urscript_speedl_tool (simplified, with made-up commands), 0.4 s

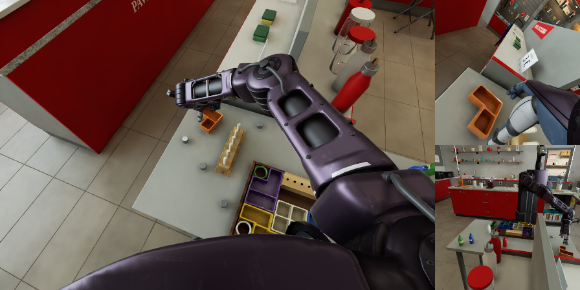R -36 591 469, 0 100 0, 59 0 81, 80, tips 12 -7 104, 20 86 105, 5 86 105, -8 34 56, -18 33 50. Base. Camera 699, 0 88 48, 100 0 0

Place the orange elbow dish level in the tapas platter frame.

speedl(in_tool([0.000, -0.002, 0.096, 0.00, 0.00, 0.00]), a=5)
rq_move(0)
set_thumb([0.000, 0.000, 0.000])
set_index([0.000, 0.000, 0.000])
set_middle([0.000, 0.000, 0.000])
set_ring([0.000, 0.000, 0.000])
set_little([0.000, 0.000, 0.000])
set_base([0.000, 0.000, 0.000])
